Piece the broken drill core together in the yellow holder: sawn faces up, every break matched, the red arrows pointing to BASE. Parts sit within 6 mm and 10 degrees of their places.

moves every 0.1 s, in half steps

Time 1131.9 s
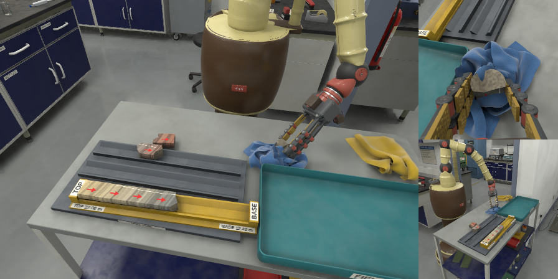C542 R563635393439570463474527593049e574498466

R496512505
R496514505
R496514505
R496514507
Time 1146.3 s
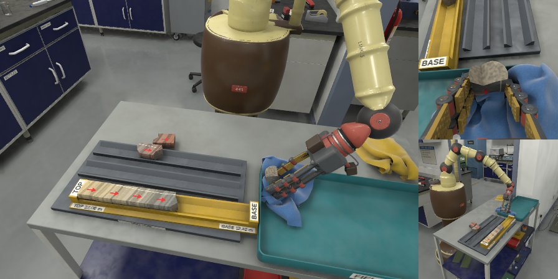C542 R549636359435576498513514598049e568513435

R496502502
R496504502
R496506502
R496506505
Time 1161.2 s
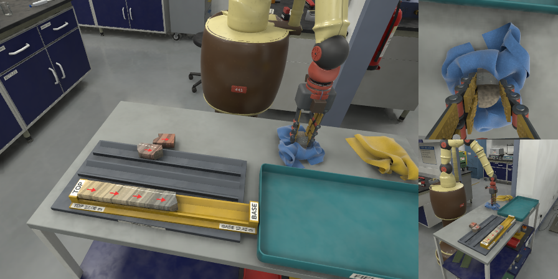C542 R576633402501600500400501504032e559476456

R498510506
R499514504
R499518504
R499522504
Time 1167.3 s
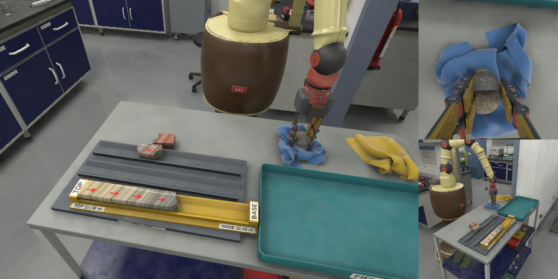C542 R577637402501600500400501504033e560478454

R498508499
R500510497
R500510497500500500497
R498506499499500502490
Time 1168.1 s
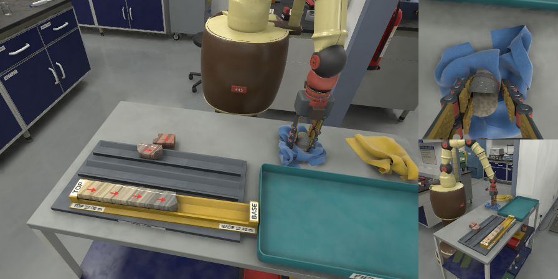C542 R577638401501600500400501504039e560479453

R497502503500500500490
R497502503502500501490
hold
hold
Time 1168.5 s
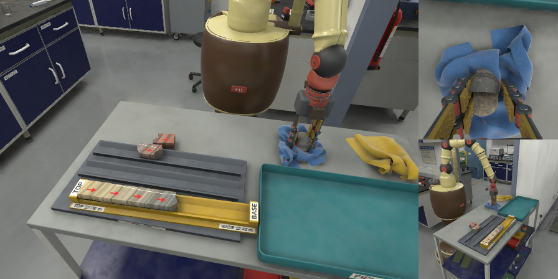C542 R577638401501600500400501504037e560479453

R499504504500500500504
hold
hold
R497506503
R497510503
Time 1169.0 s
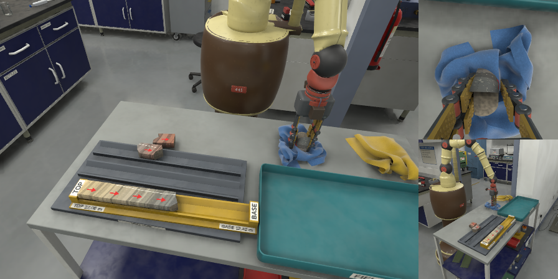C542 R577638401501600500400501504037e560479453

R497512503
R497514503
hold
hold
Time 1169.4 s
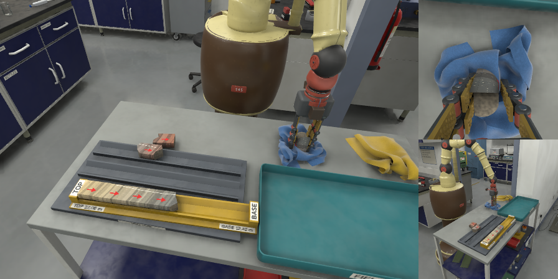C542 R577638401501600500400501504036e560480453

R499516502
R499518502
R497520500
R497518500502500501508
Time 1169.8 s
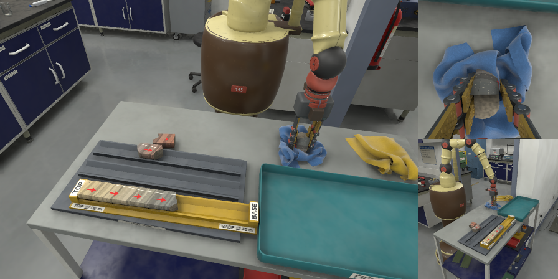C542 R577639401501600500400501504035e560480452

R497518503
hold
hold
hold
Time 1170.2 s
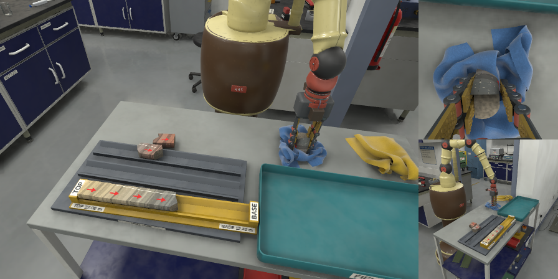C542 R577639401501600499400501504035e560480452

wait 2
R496520505
R496522505
R496526505
R496528505
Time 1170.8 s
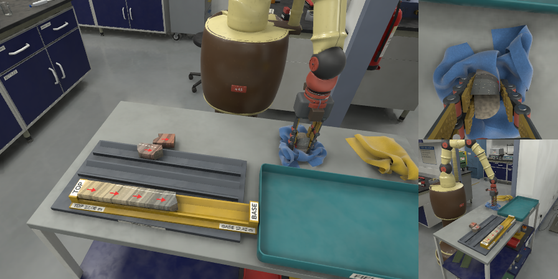C542 R577639400501600499400501504036e560481452

hold
R498528506500500503505
hold
hold
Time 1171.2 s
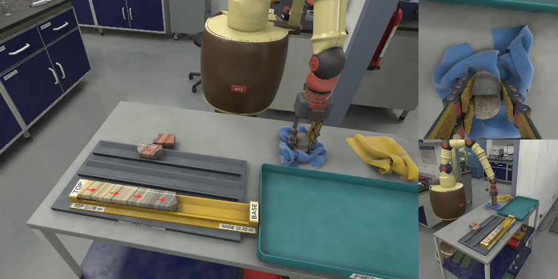C542 R577639400501600499400501503036e560481452

hold
hold
R496528505
hold
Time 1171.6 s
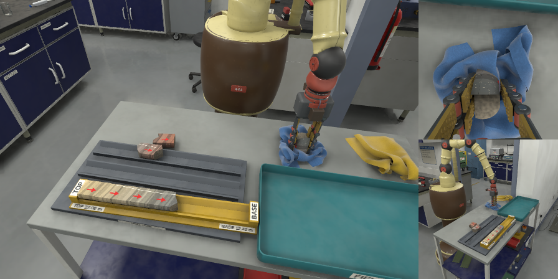C542 R577639400501600499400501503036e560481452

hold
R497520503503502503514
R497510503503502503506
R499502502
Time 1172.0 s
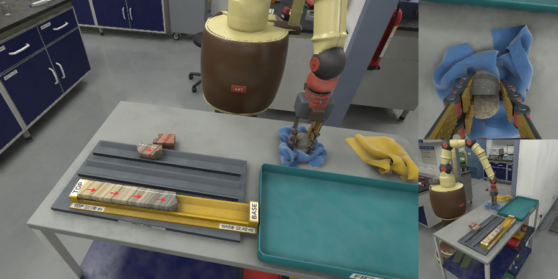C542 R577639400501600500400501504035e560481452

R499496502499500502500
R499496504
hold
hold
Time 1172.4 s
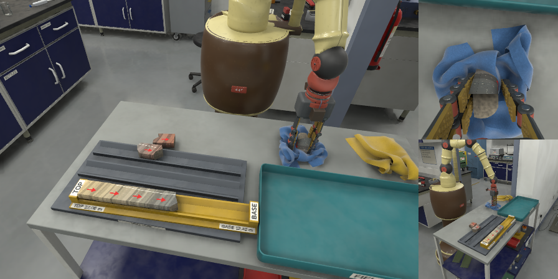C542 R577639400500600500400500504042e560480453

hold
hold
R499498502
hold
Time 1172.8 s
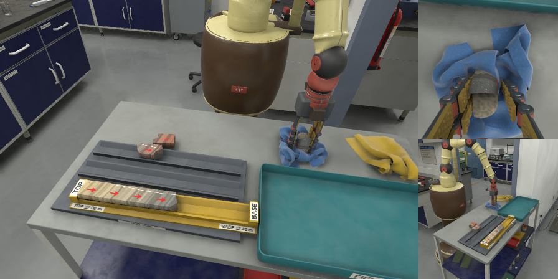C542 R577639400500600500400500504042e560480453

hold
R497488503
R497480503
R499474502
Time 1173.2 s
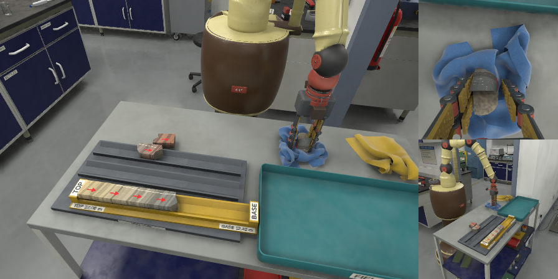C542 R577638401500600500400500504042e560478454

R499472502
R499472502
R497476503
R497484503
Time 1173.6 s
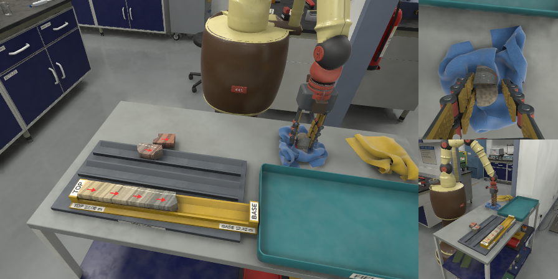C542 R577632401500600499400500504042e559475456

hold
hold
hold
R502496501500500500460
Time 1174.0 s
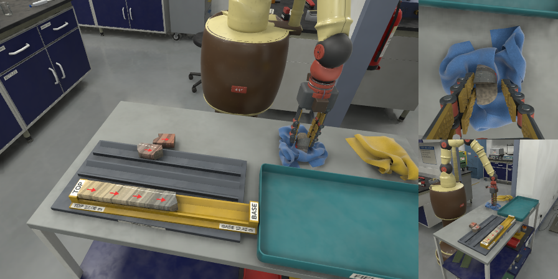C542 R577632401500600500400500504042e559475456

R504496501500500500460
R504496501500500500460
hold
R499498502500500500463
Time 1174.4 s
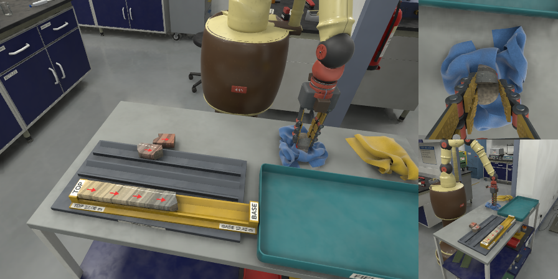C542 R578631401500600500400500504032e560475456

hold
hold
hold
R499482502
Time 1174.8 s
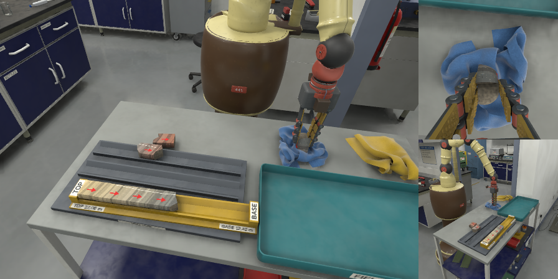C542 R577631401500600500400500504032e560475456

R499464502
R500452500
R499450504
R500450503
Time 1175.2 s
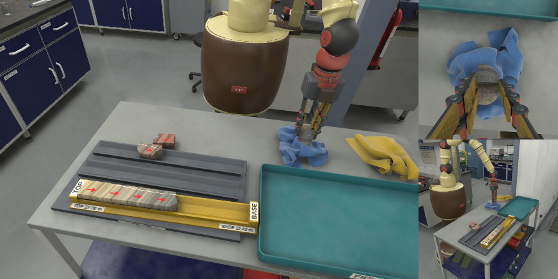C542 R578622401500600500400500504032e558470460

R499450502
R499454502
R499460502
R499476502
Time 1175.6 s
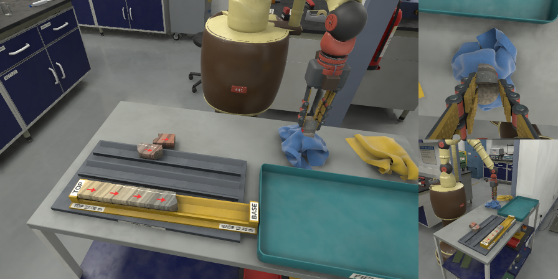C542 R578614400500600500400500504031e557465465

hold
hold
hold
hold
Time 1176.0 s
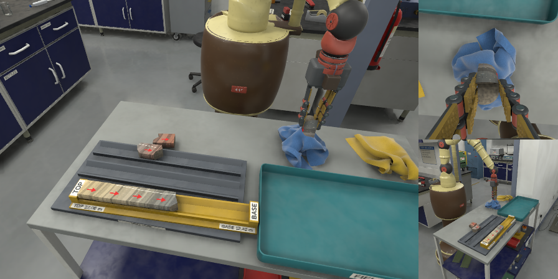C542 R578614400500600500400500504031e557465465

R493498502501496493500
R485502503502494488500
R475504503504490480500
R470506502506486474500
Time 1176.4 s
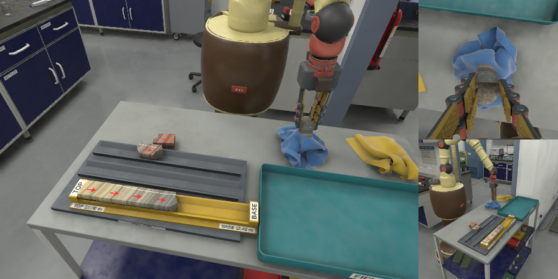C542 R575615401510599503401510498031e553465464

R467508499508484471500
R466510501508484471500
R467510502510482469500
R466510503510482469500
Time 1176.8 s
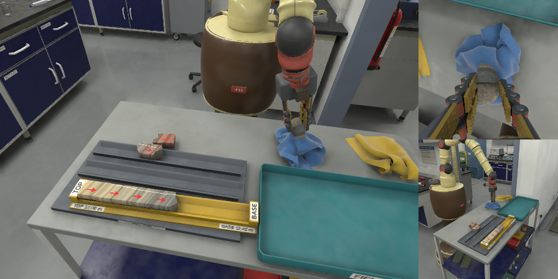C542 R568618400531594512406532488031e544470458

R465510502511482470500
R465510502513484472500
R467508502514484470500
R466508503514482470500
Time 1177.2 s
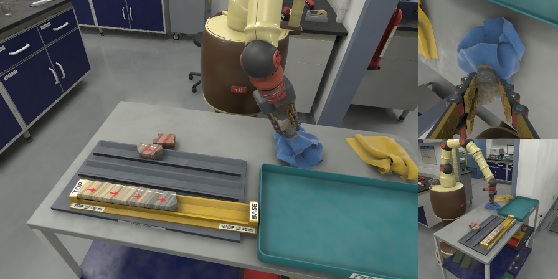C542 R562620400546585524416551482031e535479449

R465508502516482471500
R463510504517484473500
R465510502517484473500
R468510505517484476500
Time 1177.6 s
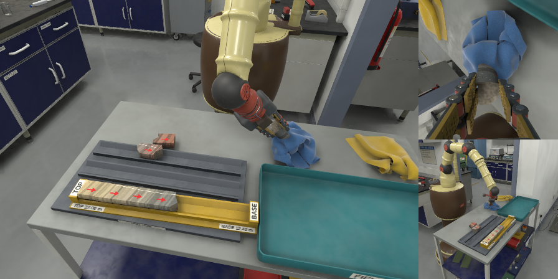C542 R554623400559569542433571479031e526492438

R467508502517484476500
R467510502518484478500
R466516498513488485500
R465518495508494491500
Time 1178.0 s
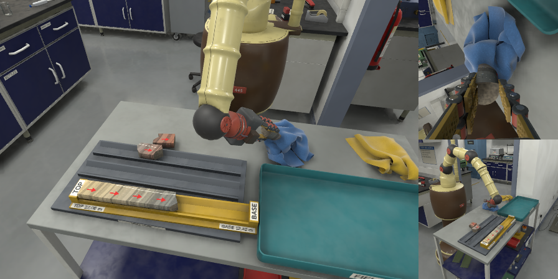C542 R547627399563555555445581482032e519507429

R467518493
R468516495
R472516493
R472518493
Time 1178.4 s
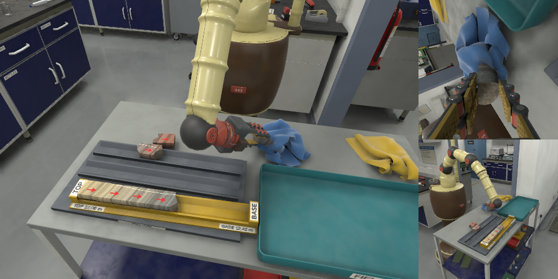C542 R540631398563554555446582482032e515513426

R474518494
R475514495
R484506497
R494500501
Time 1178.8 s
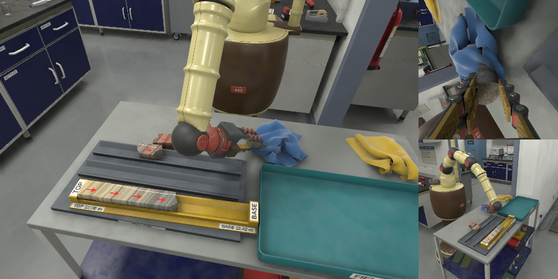C542 R536634396563554555446582482032e512518425

hold
hold
hold
hold
R500500503
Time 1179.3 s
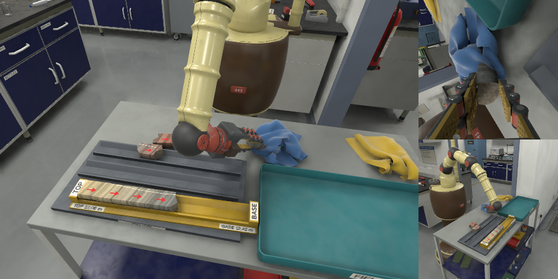C542 R536634396563554555446582482032e512518425

R500504503
R500506503
R499506502
R500496503
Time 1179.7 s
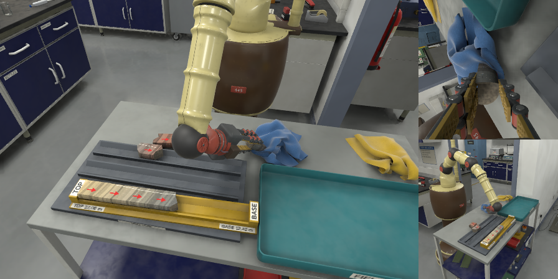C542 R536635397564553556446583482032e512519425

R500496503
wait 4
R500496503500500500514
hold
R502496501
hold
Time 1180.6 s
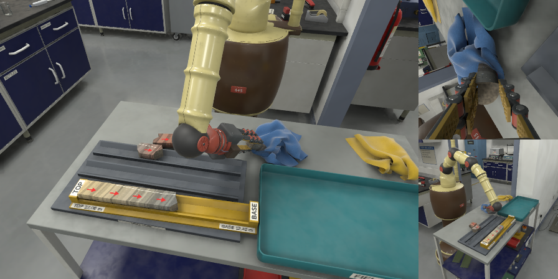C542 R536635397563554556446582482032e512519425

hold
hold
hold
hold
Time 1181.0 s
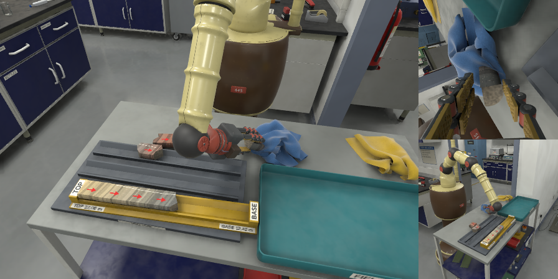C542 R536635397563554556446582482046e512519425

hold
hold
hold
R494496498
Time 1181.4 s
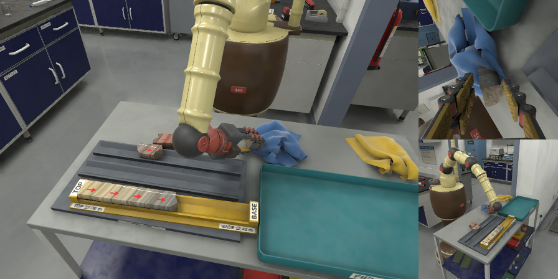C542 R536635397563554556446582482046e512519425

R485494493
R482494488
R482496488
R483496489
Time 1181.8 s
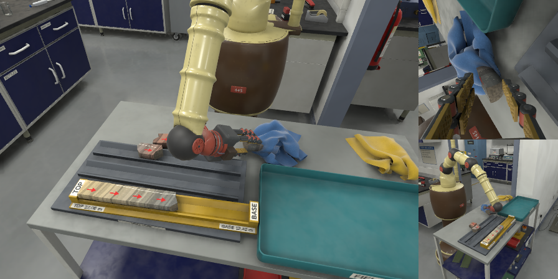C542 R533635394563554556446582482046e511520424

R485494487
R486492489497500503500
R488486490494498508500
R489474494487498515500
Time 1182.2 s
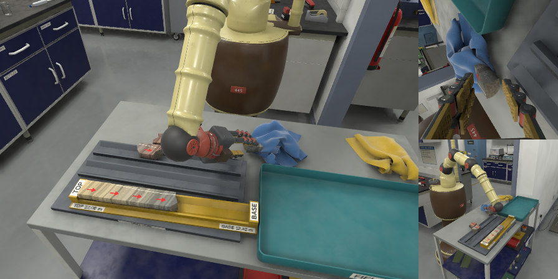C542 R530634391562556555444581481046e510520424

R493464496481500523500
R493456496475500531500
R495452496472500534500
R510460503472502534500
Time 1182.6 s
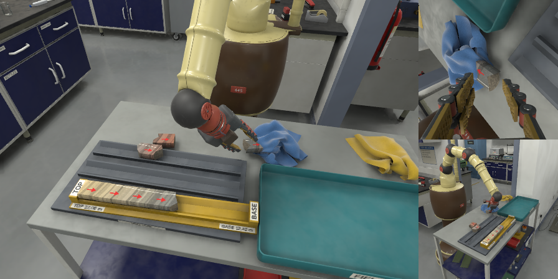C542 R529626390549576544429564469046e516500432

R528474513472504534500
R545484521472508534500
R552488525472510534500
R555488527472510534500
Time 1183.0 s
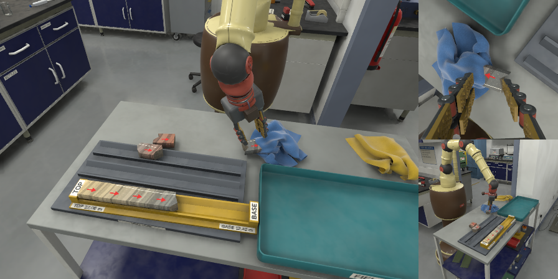C542 R537623393529592524415537463046e528481447

R554488526475510534500
R549486525476510532500
R544488525479508529500
R532490521484506523500
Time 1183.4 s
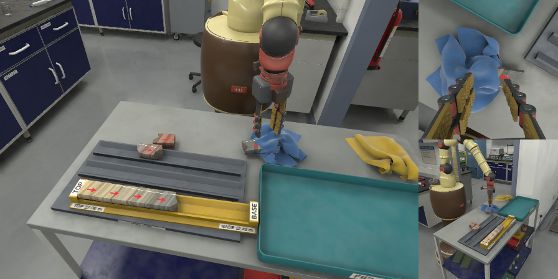C542 R547621398510599508407512465046e541470461

R523492516490506515500
R511494509494504508500
hold
hold
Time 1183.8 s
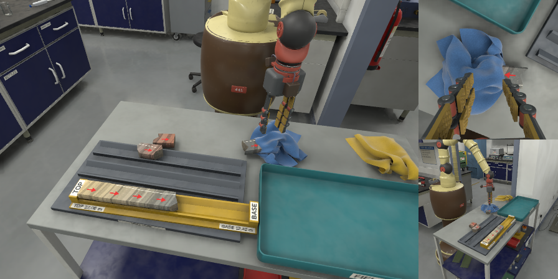C542 R551620400499600500406499467046e545468465

R500496503501514498504
R502496504500532500500
R505498504500552500500
R506500505500568500500
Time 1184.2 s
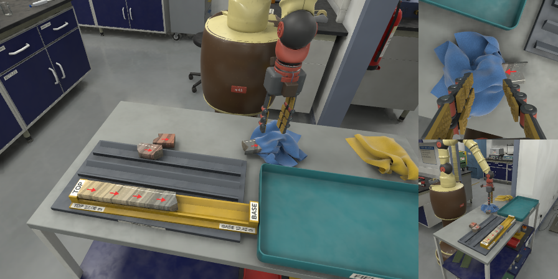C542 R552620401500600500401500488049e545468465

R505500507500580500500
R505500507500584500500
R505500507498586499500
R505500507498586499500
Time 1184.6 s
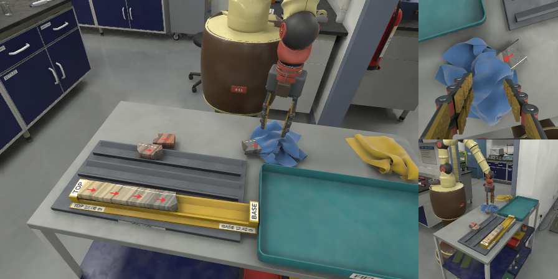C542 R553621401500600500408499539050e546468464

R505500509500586500500
R506498508500584500500
R505498507500584500500
R505498507498586499500
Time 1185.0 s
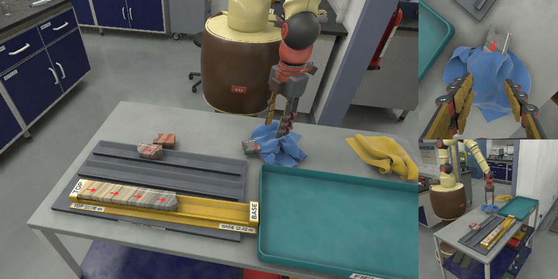C542 R555621402500600500455500589050e547468465

R506500508498586499500
R506500508500586500500
R506500508501584498500
R506500508501584498500
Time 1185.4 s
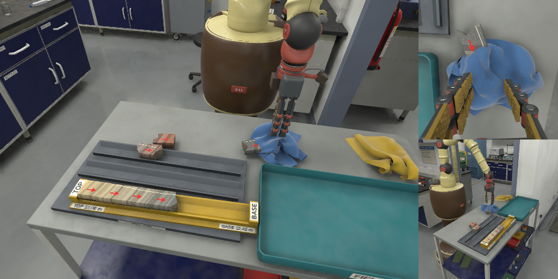C542 R556622403500600500515500599050e547468465

R506500508500586500500
R505498507499586502500
R504498508498584499500
R505500507498580499500
